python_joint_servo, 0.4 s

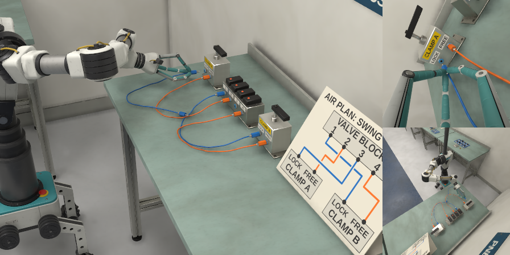R joints 123 51 -116 123 -152 64 94, 726 -180 930, 91 1 -41, -41 0 -91, 3, tips 0 -6 197, 9 3 199, -8 2 199. Torso joints 217. Base. Camera 64 -1983 1947, 29 78 -56, 93 -36 -1
arm.servo_j([2.145, 0.884, -2.022, 2.141, -2.654, 1.115, 1.648])
arm.gripper.move(0.003)
arm.move_thumb(0.000, -0.006, 0.197)
arm.move_index(0.009, 0.003, 0.199)
arm.move_middle(-0.008, 0.002, 0.199)
torso.move(0.217)
base.move(0.000, 0.000, 0.000)

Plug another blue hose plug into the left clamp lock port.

arm.servo_j([2.097, 0.866, -2.014, 2.109, -2.701, 1.120, 1.663])
arm.gripper.move(0.000)
arm.move_thumb(0.000, -0.004, 0.197)
arm.move_index(0.002, 0.000, 0.197)
arm.move_middle(-0.001, 0.000, 0.196)
torso.move(0.222)
